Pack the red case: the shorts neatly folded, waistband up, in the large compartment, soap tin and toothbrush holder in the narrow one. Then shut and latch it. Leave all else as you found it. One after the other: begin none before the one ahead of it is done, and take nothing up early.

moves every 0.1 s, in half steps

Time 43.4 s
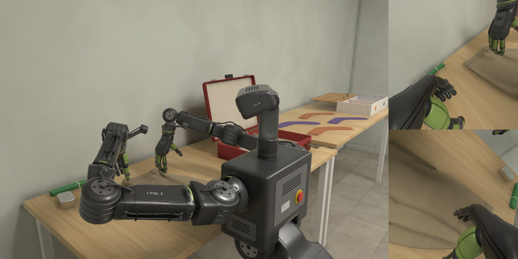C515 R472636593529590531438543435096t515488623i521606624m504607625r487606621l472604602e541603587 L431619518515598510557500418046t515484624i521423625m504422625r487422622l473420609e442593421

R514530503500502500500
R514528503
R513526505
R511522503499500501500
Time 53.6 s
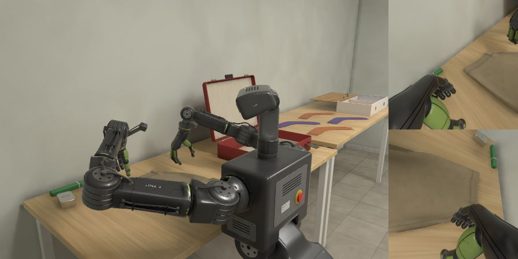C515 R486636609535593514412538470057t515511624i521584626m504584625r487585621l473587609e558607598 L428621533515598509557499418056t515489624i521418625m504418625r487417622l472415609e439591435

R470480506497522511500t500508500i500495500m500497500l500498500 L494504549e497488544
R467482506497522511500t500497500i500498500m500497500 L494506549
R466486504497522511500t500497500 L494504549
R463490504498522510500 L492508551
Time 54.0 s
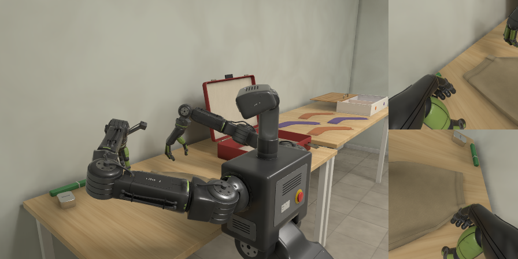C515 R478633610529596505406529485053t515514624i521581625m504582625r487583621l473585609e555605597 L426622545515598509557499418056t515489624i521418625m504418625r487417622l472415609e438589445

R463492504498522510500 L492508551
R463494504497522511500 L492510551
R463498504497522511500 L494510552501502501500
R462500503497522511500 L494512552
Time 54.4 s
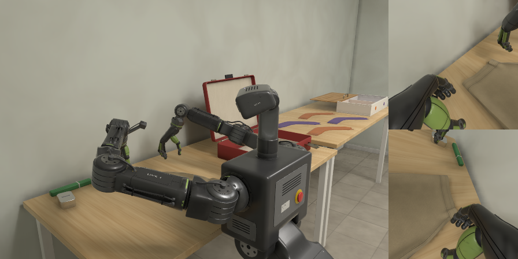C515 R469632611522598499402522501055t515512624i521582625m504582625r487583621l473585609e550605594 L424625556515598509556500417056t515489624i521418625m504418625r487417622l472415609e438590456

R463502501497522511500 L494514549
R465502503497522511500 L495514548
R465504503497522511500 L495516548
R466506502497522511500 L496516545
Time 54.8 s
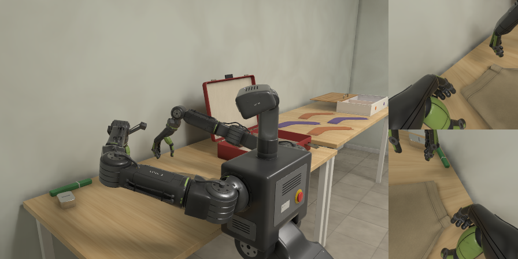C515 R461633612514599493402515515055t515512624i521582625m504582625r487583621l473585609e546605591 L422628566514599509556500417056t515489624i521418625m504418625r487417622l472415609e440592468

R467510500497522511500 L496520542e514506547
R470512500498522510500 L496520542
R472514499498522510500 L497520541
R475514499497522511500e494508497 L499524537
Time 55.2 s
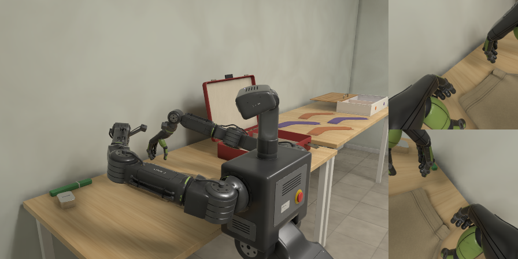C515 R452636612504599489406508533055t515512624i521582625m504582625r487583621l473585609e543608590 L421634577514599509556500417056t515489624i521418625m504418625r487417622l472415609e443594478

R477516499497522511500e497506500 L500526533
R482518498497522511500e500514503 L500526527
R486522497495522510500 L501526524
R489520497495520510500 L502524520
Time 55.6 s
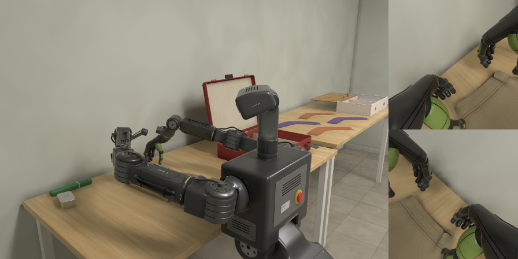C515 R447640611495599486412502547055t515512624i521582625m504582625r487583621l473585609e544610590 L420640583514599509556500417056t515489624i521418625m504418625r487417622l472415609e446598485

R494510497498512507500 L504514510
hold
hold
hold
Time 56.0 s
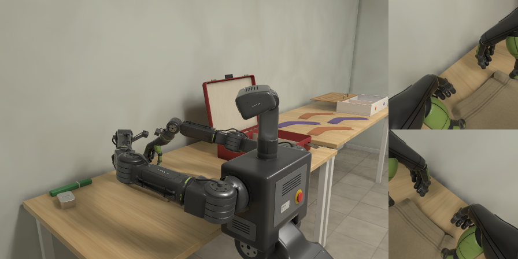C515 R446643611490598485415500553055t515512624i521582625m504582625r487583621l473585609e545612591 L420643585514599509556500417056t515489624i521418625m504418625r487417622l472415609e447599486

hold
hold
R501504499 L500504500
R501510499 L500510500
R501516499 L501516499
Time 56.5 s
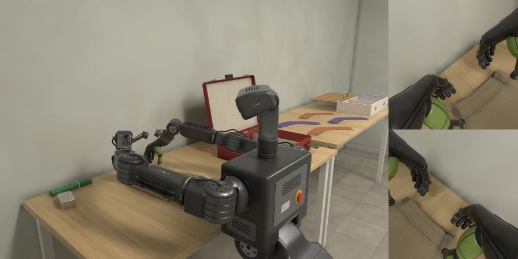C515 R446644611490598485415500553055t515512624i521582625m504582625r487583621l473585609e545613591 L420644585514599509556500417056t515489624i521418625m504418625r487417622l472415609e447600487

R501518499 L501518499
R501520499 L501520499
R501520499 L501522499501500499500
R501522499 L500522500
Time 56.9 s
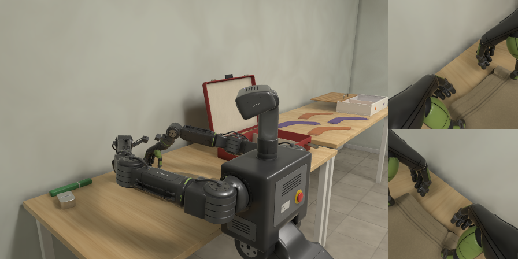C515 R446649611490598485415500553055t515512624i521582625m504582625r487583621l473585609e545615591 L420649585514599510556500417056t515489624i521418625m504418625r487417622l472415609e447602486

R501522499 L500522500
R500520500 L501522499
R500518500 L501520499
R500516497 L501516499
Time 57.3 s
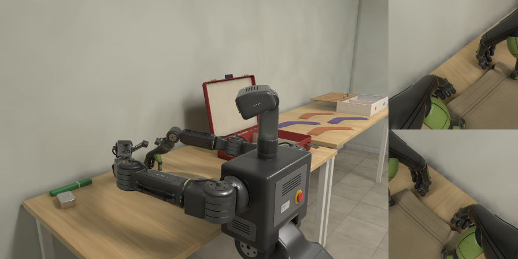C515 R445654612490598485415500553055t515512624i521582625m504582625r487583621l473585609e545618591 L420654585515598510556500417056t515489624i521418625m504418625r487417622l472415609e446605487

R501512499 L501512499
R501512499 Lt499500500
L500504500
hold
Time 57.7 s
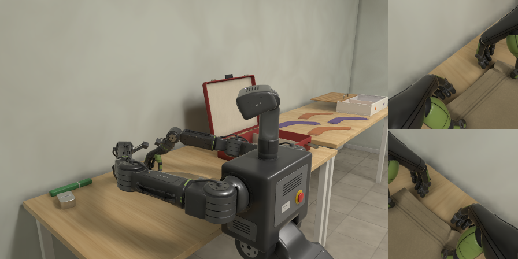C515 R445654612490598485415500553055t515511624i521582625m504582625r487583621l473585609e545618590 L420655586515598510556500417057t516489624i521418625m504418625r487417622l472415609e447606487

hold
R503510497t500505500i500495500m500495500r500495500l500494500 L500502497t498494500i500505500m500505500r500505500l500506500
R506510495 L502502496t499494500
R506510495t500505500i500495500r500495500l500494500 L503502494i500505500m500505500r500505500l500505500
